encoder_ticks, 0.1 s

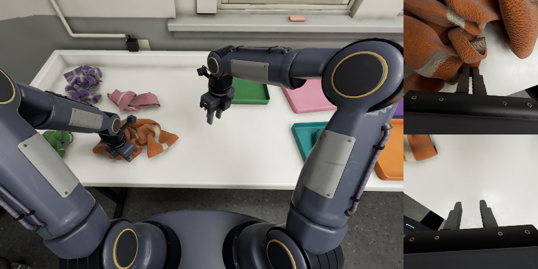R joints -15 39 12 88 -23 66 -5, 473 -44 148, -6 6 -100, 68 -73 -8, 33. L joints 4 28 -12 120 -30 30 -21, 383 288 16, 2 2 -100, -55 -84 -2, 6. Torso joints 530. Base. Head 0 56. Camera 43 0 681, 56 0 -83, 0 -100 0
1878,2489,2190,3048,1784,2803,1990,33,2089,2369,1916,3408,1704,2390,1808,6,530,0,0,2048,2049,2686

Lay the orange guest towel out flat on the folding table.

1878,2489,2190,3047,1784,2804,1990,33,2093,2373,1916,3407,1704,2386,1806,1,530,0,0,2048,2048,2686
